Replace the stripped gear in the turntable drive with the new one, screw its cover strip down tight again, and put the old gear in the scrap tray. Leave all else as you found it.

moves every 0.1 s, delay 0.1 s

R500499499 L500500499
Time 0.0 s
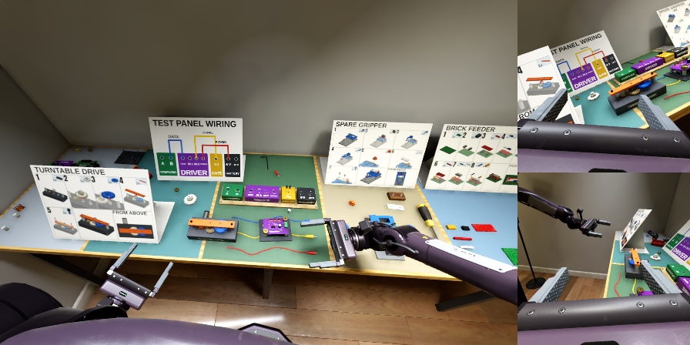C548 R532651314400507493492488599110e612584259 L419657309533507594586539467110e441610199

B500499505
B500497517
B501494532
B502491546
B502489558
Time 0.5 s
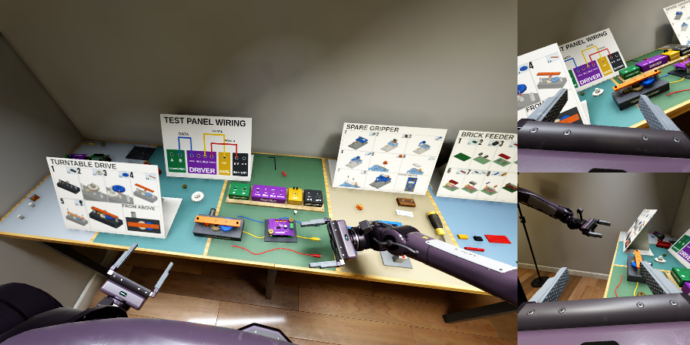C548 R532651314400507493492488599110e613584257 L419657310533507594586539467110e440610200

B502488565
B502488568
L499499499 B502488566
B502489561
R499500499 B501491551
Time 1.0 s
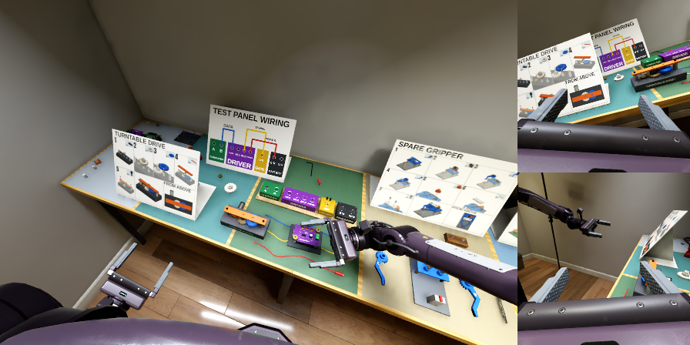C548 R532651314400507493492488599110e612584256 L419657309533507594586539467110e440610201

B501493538
B501496523
hold
hold
hold
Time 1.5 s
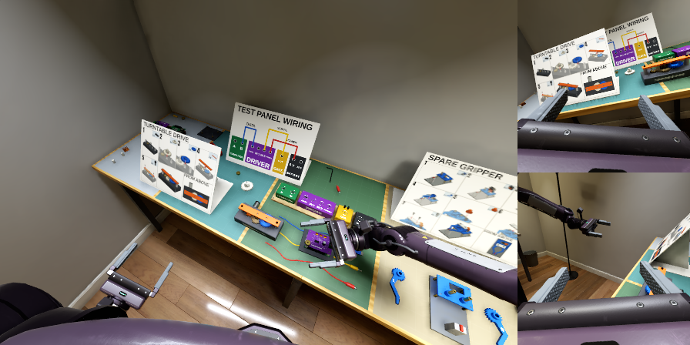C548 R532651314400507493492488599110e612584259 L419656309533507594586539467110e441610199

hold
hold
R500492500494504492500 L499496499504501514500
R500484500487509483500 L497492500509503530500
R502474499482514477500 L492490499512504542500
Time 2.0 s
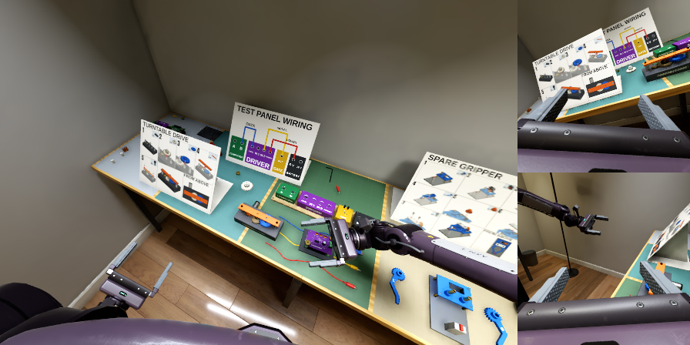C548 R532649314401515497496496600110e614582257 L418655309533508594578554468110e440610198

R503467497479518474460 L489490500514505549500
R505461493479521474460 L488490504514506551500
R507463488480524475460 L488491509514507552500
R509476485482527476460 L493493513513508552500
R511493483484528477460 L499495516513508552500
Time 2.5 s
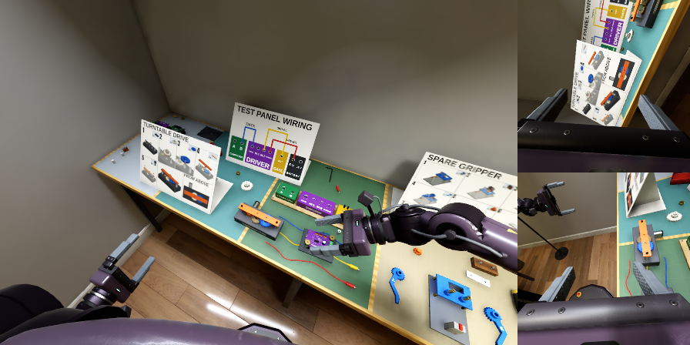C548 R535631311423561518541526588083e626563239 L413650313533515593496599486110e432604194

R512515483486530478460 L505497519512510552500
R512533485488532479472 L511498522511511552460
R510540490491534480500 L516500524511512551460
R509539494494534481500e485516545 L520501523511514551460
R507532497497530483500 L522501522510516552460
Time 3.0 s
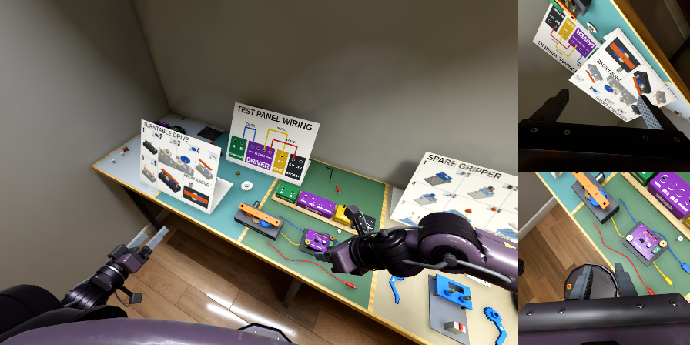C548 R542644304470590533590515540034e626563241 L419649325532527591415550516099e422602196

R505523499499524486500 L523502521509517551468
R502512499500514493500 L524503519508519550500
R500504499 L525504518508521550500
L526503517508523550500
L526503517507524549500
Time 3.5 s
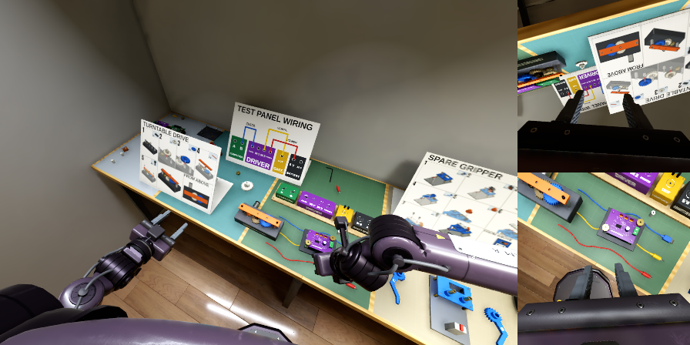C548 R544652303495593537599501512034e618569258 L433652337531543585425456549060e409602203

L526504518505526548500
L526505518504529547500
R500500500500500499500 L526505517504531546500
R500500499 L526505515503533545500
L526505514501535543500
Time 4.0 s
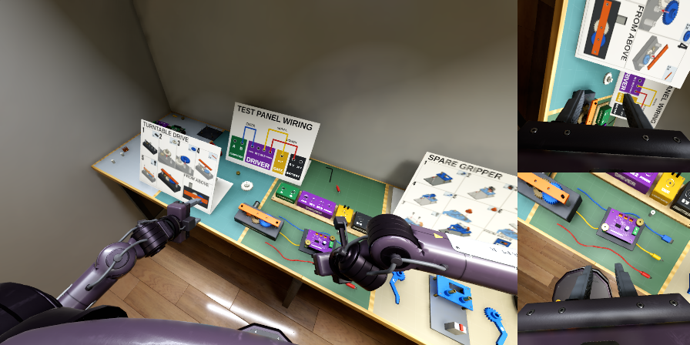C548 R544652303496593537599500512034e618570258 L448654347527562574520422559060e393603225

L526505514500537541500
L526506514500539539500e502503563
L526506514498541537500e514508560
L527506513497543535500e524509561
L526506513496545533500e532508560
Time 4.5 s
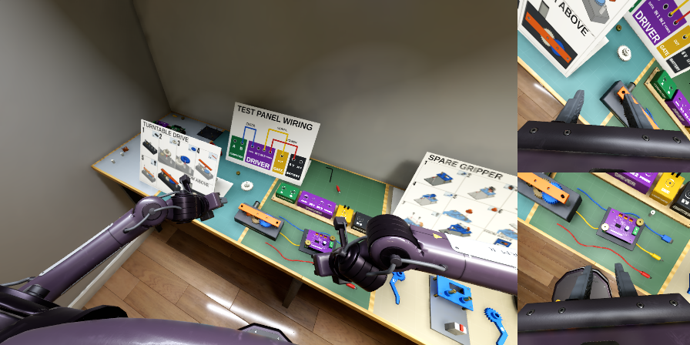C548 R544653303496593537599500512034e618570258 L462658355520581555595470510060e390604258

L525506512494547530500e537505559
L523505510492548528500e540498558
L520505507490550525500e541491554
L517505505489551521500e540484550
L515506502487552518500e533469551
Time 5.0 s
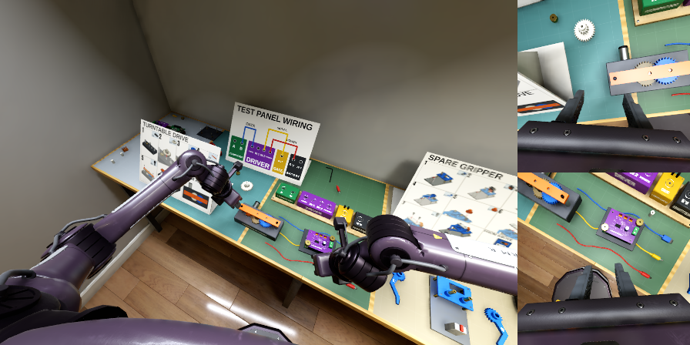C548 R544653302496593537599500512034e617570258 L474663361511595528566514426060e408604289

L512506501486552515500e531455551
L506505501487545511500e529456541
L503505500489535507500e527465529
L500502499494520503500e518480516
L499499499
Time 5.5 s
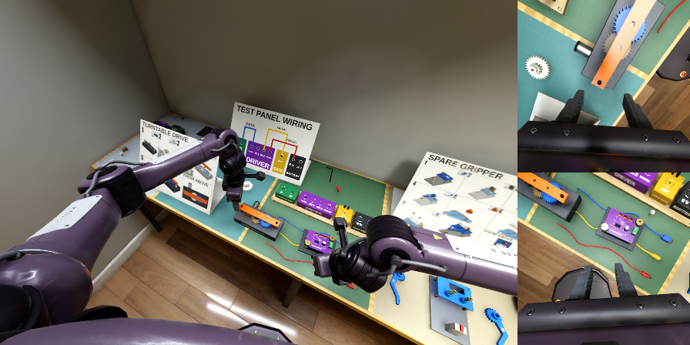C548 R543652302496593537599500512034e617570258 L478666362500600501488501401060e424584312

L499500498500501500500
L499499498500500500500
L500499499
L501500500500500500460
L503506501500504500460e507497503
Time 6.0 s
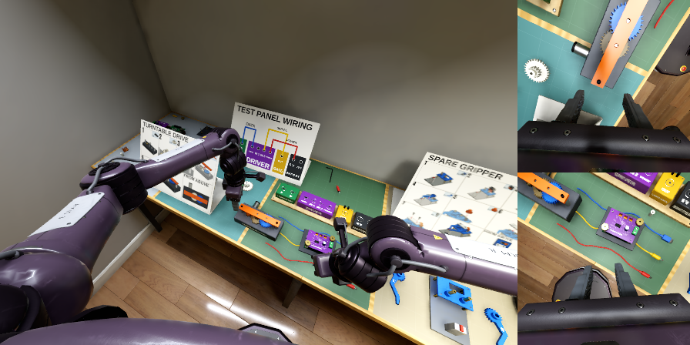C548 R544653302496593537599500512034e617570258 L479667362500600500486500401060e426583313

L504511502500508500460e511495505
L505513503500510500500e514495505
L505513504500510499463e514495505
L502512502e511497503
L500510500501502500500e508499502
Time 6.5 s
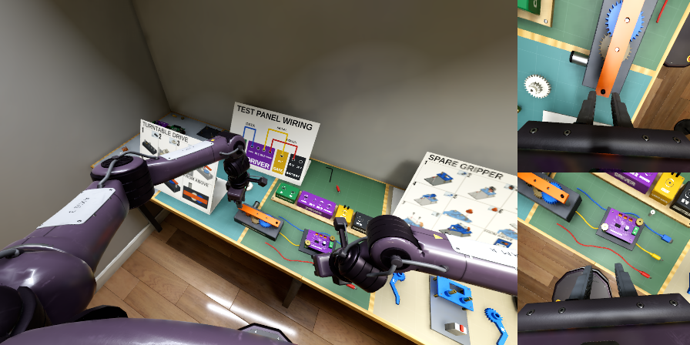C548 R544652302496593537599500512034e617570258 L481673364500600499471499404020e430580315

L499508498e507499502
L500506498e507500501
L500504499
L500504498
hold
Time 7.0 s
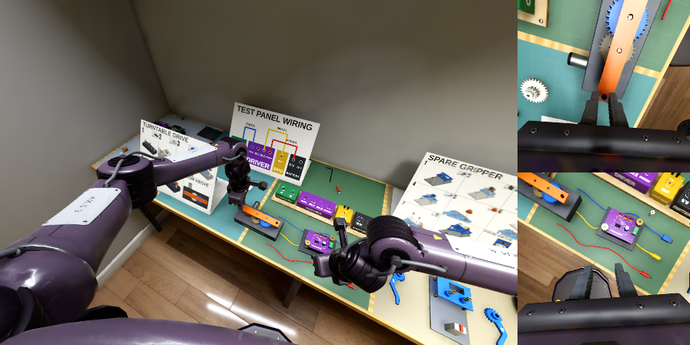C548 R544653302496593537599500512034e617570258 L481678364500600500470500405015e432580315

hold
L499499499500500500485
hold
hold
hold
L499498499500496500500
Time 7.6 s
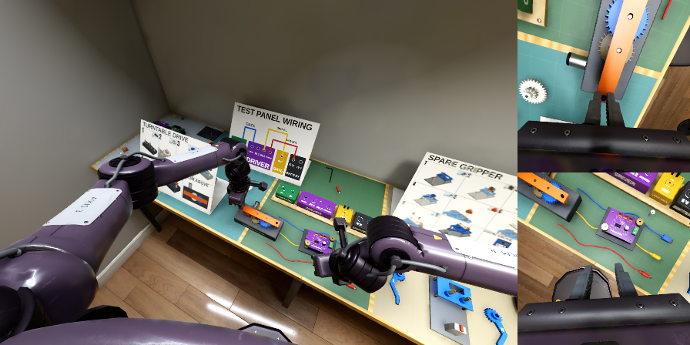C548 R544653302496593537599500512034e617570258 L481678364500600500470500405007e433580315

L499498499500477500500
L500498499500456500500
L500498499500448500500
L500498499501447500500
L500498499501446500500
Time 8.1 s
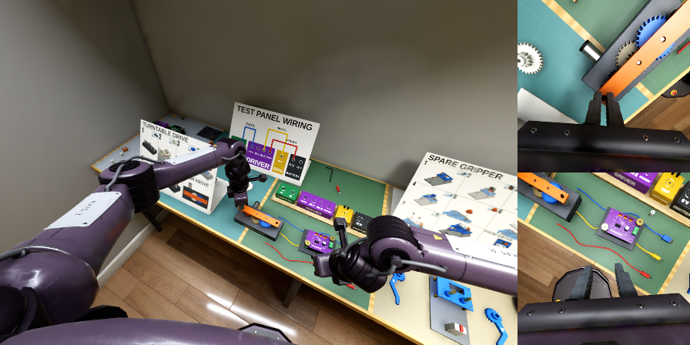C548 R544653302496593537599500512034e617570258 L481678364500600499525499403007e433583314

L500498499500446500500
L500498499500447500500
L500498499500447500500
L500498499500446500500
L500498499501446500500
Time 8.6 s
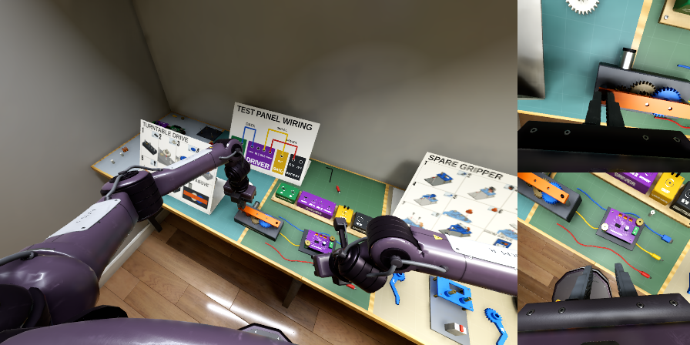C548 R544653302496593537599500512034e617570258 L481678364500600499596500472007e433588311

L499498499501447500500
L499498499500447500500
L500498499500446500500
L500499499500446501500
L500499499500447500500
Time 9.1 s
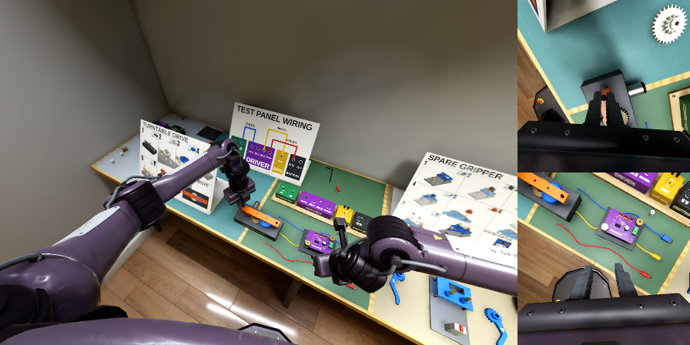C548 R544653302496593537599500512034e617570258 L481678364500600500573500568007e433593309

L500499499500447500500
L499499499500446500500
L499499499500446500500
L499499499500446500500
L499499499500450500510
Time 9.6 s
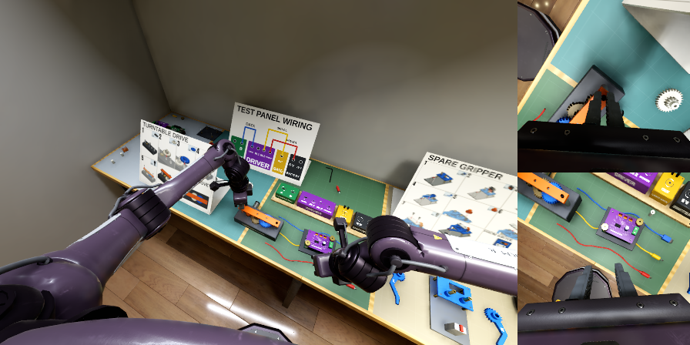C548 R544653302496593537599500512034e617570258 L481678364500600500479500598007e435597306

L500499499500470500507
L500499499500490500500
hold
hold
L499499498
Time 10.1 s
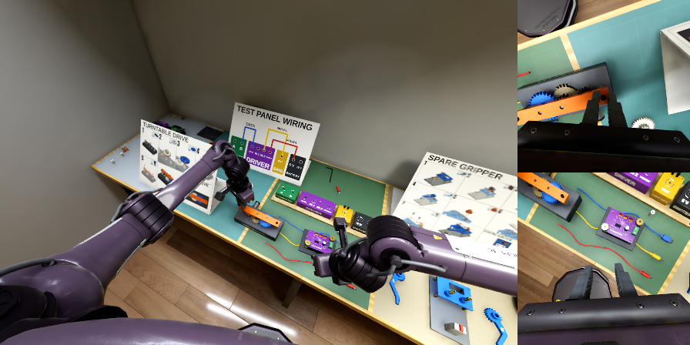C548 R544653302496593537599500512034e617570258 L481678364500600500436500576014e436599305

L499499498500504500500
L499499498500522500500
L499499498501541500500
L499499499500550500500
L500499499500551500500
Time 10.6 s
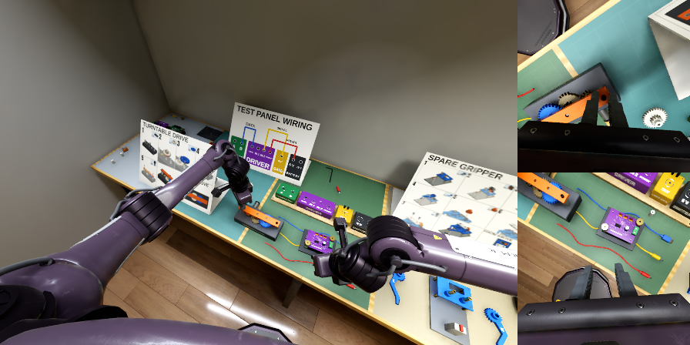C548 R544653302496593537599500512034e617570258 L481678364500600500464500593014e435598306

L500499499500551499500
L499499499500551499500
L499499498500550500500
L500499498501551500500
L500499499500551500500
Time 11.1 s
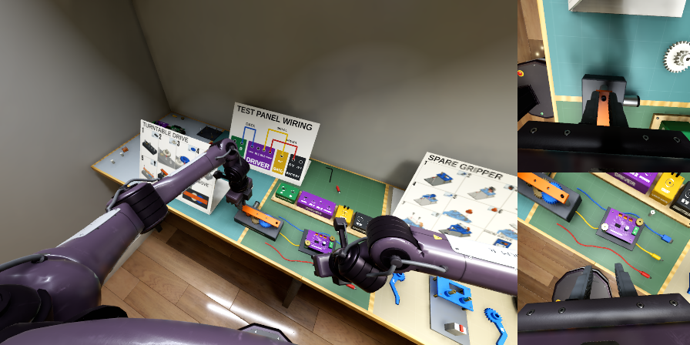C548 R544653302496593537599500512034e617570258 L481678364500600500558500582014e434593309

L499498499500551500500
L499499499500551500500
L499499499500550499500
L500499499500550499500
L500499498500551500500
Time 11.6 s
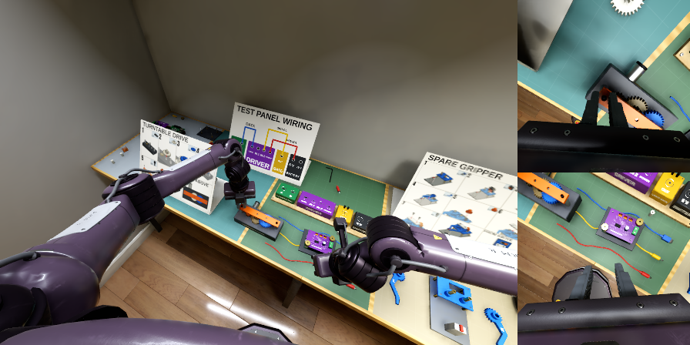C548 R544653302496593537599500512034e617570258 L481678364500600500600500498014e433589311

L499499498500551500500
L499499499500547499500e502495503
L499499499500529499500
L500499498500510500500
hold
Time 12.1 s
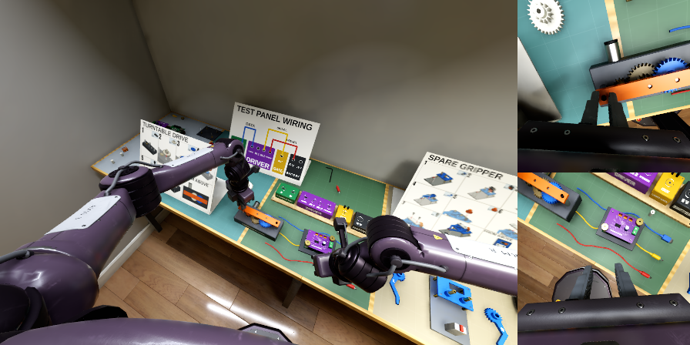C548 R544653302496593537599500512034e617570258 L481678364500600499565499424014e432585313

L499499499501500500486
L499499499
L499499498500499500500
hold
hold
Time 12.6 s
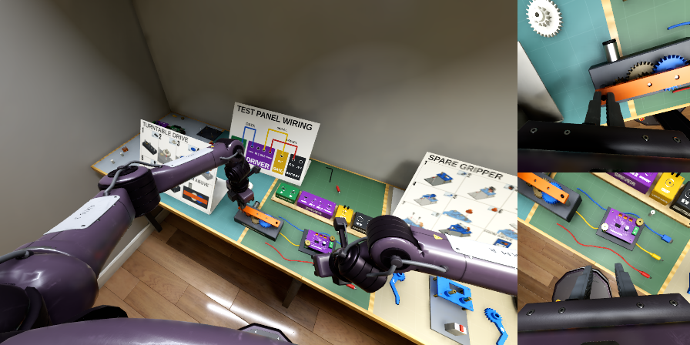C548 R544653302496593537599500512034e617570258 L481678364500600500564500423007e432585313

hold
L499499499500497500500
L499499499500479500500
L499499499500459500500
L499499499500450500500
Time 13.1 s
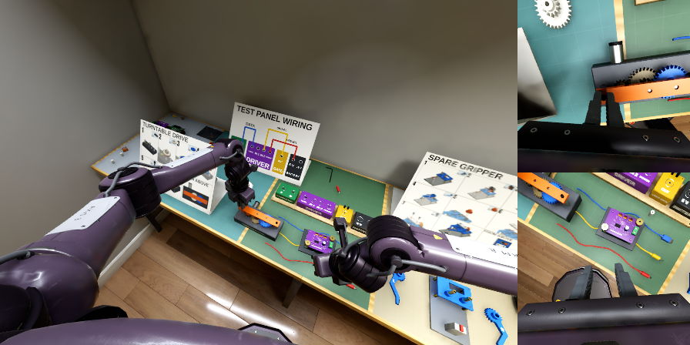C548 R544653302496593537599500512034e617570258 L481678364500600500580500440007e432586313

L500499499500449500500
L500499499500449500500
L500499499500449500500
L500499499500449500500
L499499499500449500500
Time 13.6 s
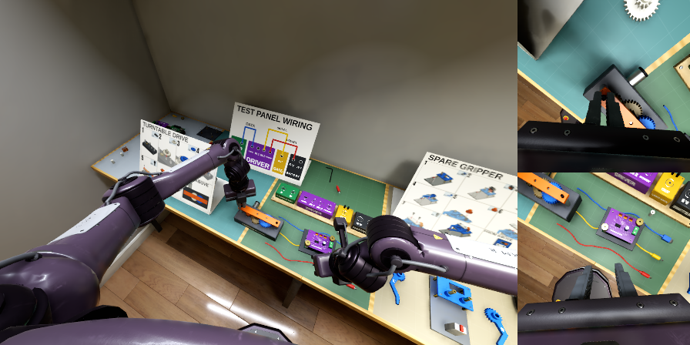C548 R544653302496593537599500512034e617570258 L481678364500600500594500533007e433590310

L499499499500450500500
L499499499500450501500
L500499499500449501500
L500499499500449500500
L500499499500449500500
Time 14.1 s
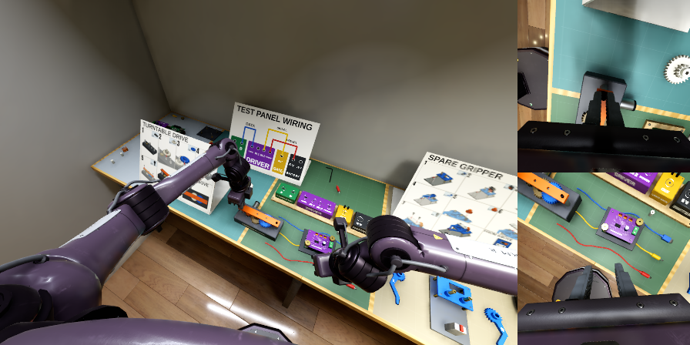C548 R544653302496593537599500512034e617570258 L481678364500600500525500597007e434595308

L500499499500449500500
L500499499501449500500
L500499499501453500510
L500500499500471500507
hold
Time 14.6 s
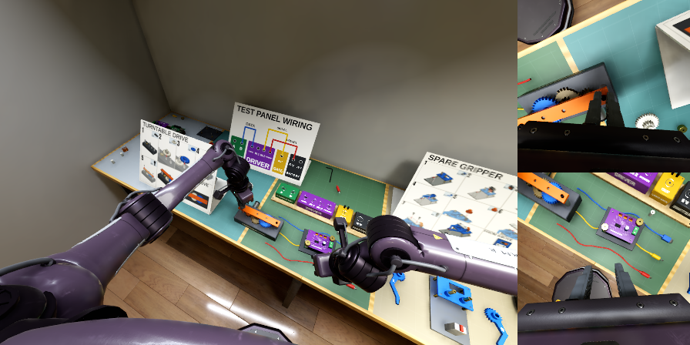C548 R544653302496593537599500512034e617570258 L481678364500600500439500579007e436599305

L499499498500499500500
L499499498
hold
hold
hold
hold
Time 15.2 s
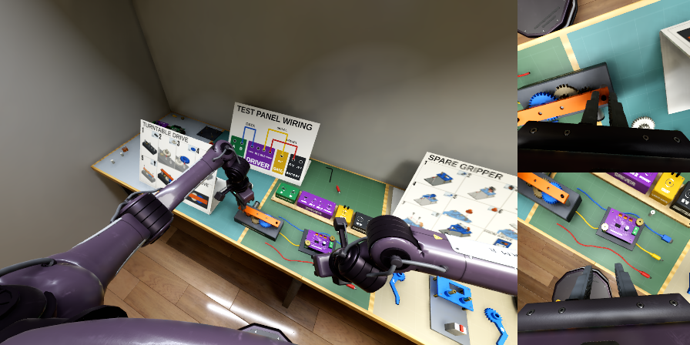C548 R544653302496593537599500512034e617570258 L481678364500600500436500577014e436599305

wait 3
L499498498
hold
hold
L499499498
hold
L499499499500503500500
L500499499500522500500
